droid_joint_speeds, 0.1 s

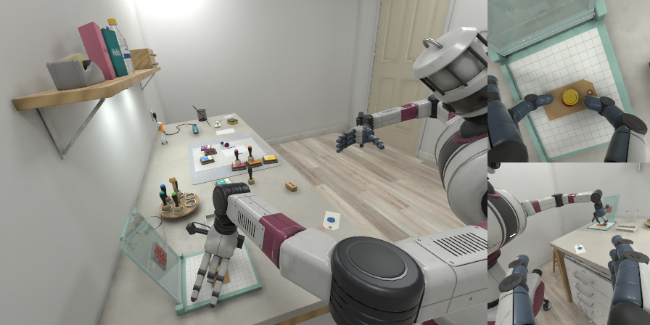R joints 170 86 38 118 -1 -59 -6, 531 -214 161, -1 100 -7, 100 1 -7, 126, tips 0 -75 145, 23 74 147, 0 74 147, -23 74 147. L joints 137 50 78 79 80 78 -40, 802 405 17, 26 18 -95, 34 -94 -8, 43, tips 0 31 129, 23 -102 129, 0 -30 131, -23 -102 129. Torso joints 12. Camera 461 718 541, 50 -75 -43, -86 -50 -11

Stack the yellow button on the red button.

[0.00, 0.00, 0.00, 0.00, 0.00, 0.00, 0.00, 0.00, 0.000, 0.000, 0.000, 0.000, 0.000, 0.000, 0.000, 0.000, 0.000, 0.000, 0.000, 0.000, 0.07, 0.01, 0.01, 0.00, 0.03, 0.07, -0.03, 0.66, 0.000, 0.000, 0.000, 0.000, 0.000, 0.000, 0.000, 0.000, 0.000, 0.000, 0.000, 0.000, 0.000]
